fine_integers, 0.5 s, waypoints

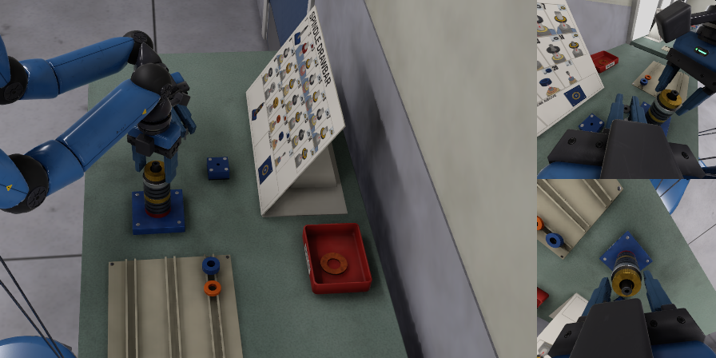R 450 160 1001, 0 0 -100, -85 52 0, 59. L 517 259 1019, 43 -83 -34, -89 -46 0, 14. Base. Camera 452 -1013 2175, 14 69 -71, 99 -13 6
44966,15965,100068,15329,-27385,36,5921,51741,25926,101934,18580,-11282,13053,1444,0,0,0

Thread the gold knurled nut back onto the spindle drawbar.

45056,16044,100110,17283,-26197,36,5917,51749,25951,101910,18602,-11370,13006,42,6,9,-1
